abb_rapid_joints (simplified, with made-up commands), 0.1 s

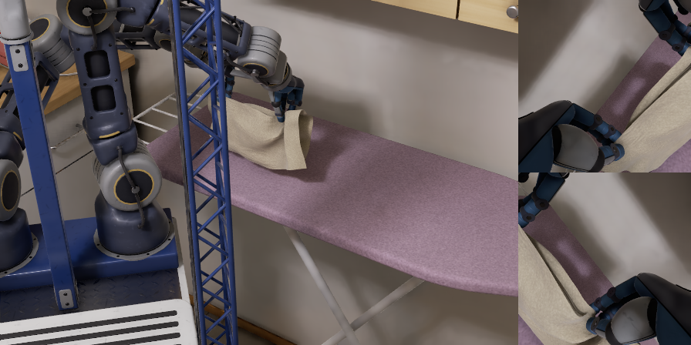R joints 78 -10 -11 132 41 39 -75, 285 -460 1039, 1 1 -100, 74 -67 0, 0, tips 13 32 104, 21 43 106, 4 41 104, -8 36 47. L joints -19 69 110 105 -101 95 78, 390 -351 1041, -1 -1 -100, -68 73 -1, 0, tips 15 -31 104, 22 -43 105, 7 -43 105, -8 -36 47. Torso joints 462. Camera -1206 -165 1906, 82 -13 -55, -18 -98 -3
T_ROB_R: MoveAbsJ [78.0,-10.5,-11.4,131.8,41.0,39.4,-75.1], v10, fine, tool0;
T_ROB_R: g_MoveTo 0.0;
T_ROB_R: Set_thumb [12.6,31.8,104.0];
T_ROB_R: Set_index [21.0,43.3,105.6];
T_ROB_R: Set_middle [4.0,41.4,104.1];
T_ROB_R: Set_ring [-8.2,36.1,46.7];
T_ROB_L: MoveAbsJ [-19.1,68.8,110.0,104.8,-101.0,95.5,77.7], v10, fine, tool0;
T_ROB_L: g_MoveTo 0.0;
T_ROB_L: Set_thumb [14.7,-31.4,104.1];
T_ROB_L: Set_index [21.7,-42.6,105.3];
T_ROB_L: Set_middle [7.3,-43.3,104.9];
T_ROB_L: Set_ring [-8.2,-36.2,47.2];
Set_torso [461.9];

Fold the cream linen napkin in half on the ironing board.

T_ROB_R: MoveAbsJ [77.6,-9.1,-10.8,132.7,40.5,37.3,-75.0], v60, fine, tool0;
T_ROB_R: Set_thumb [14.9,50.1,96.0];
T_ROB_R: Set_index [17.0,32.7,100.9];
T_ROB_R: Set_middle [4.2,34.1,100.0];
T_ROB_R: Set_ring [-8.2,35.4,47.4];
T_ROB_L: MoveAbsJ [-19.9,69.8,108.6,104.1,-100.7,95.8,77.7], v60, fine, tool0;
T_ROB_L: Set_thumb [14.7,-50.3,96.3];
T_ROB_L: Set_index [16.9,-33.2,101.2];
T_ROB_L: Set_middle [4.7,-34.4,99.8];
T_ROB_L: Set_ring [-8.2,-35.8,47.3];
